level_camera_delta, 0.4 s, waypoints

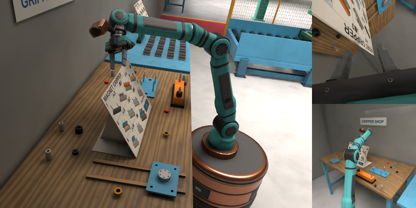R -117 439 1024, 12 65 -75, 84 -47 -28, 50. Base. Camera 745, 6 52 85, 99 -11 0

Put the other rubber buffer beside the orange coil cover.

R480512480493481497500 B500500500
